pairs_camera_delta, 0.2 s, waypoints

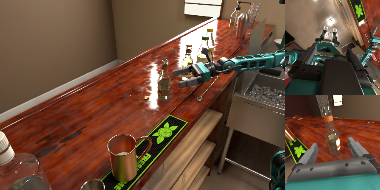R 159 -72 884, -96 27 4, -12 -54 84, 94. L 276 -154 328, 3 84 54, -12 -53 84, 94. Camera 518, -3 -84 -54

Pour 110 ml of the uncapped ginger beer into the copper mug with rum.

R: position x=+22 y=-16 z=-7 rotation rx=+0.0 ry=-0.2 rz=+0.1 | L: position x=+0 y=+0 z=+0
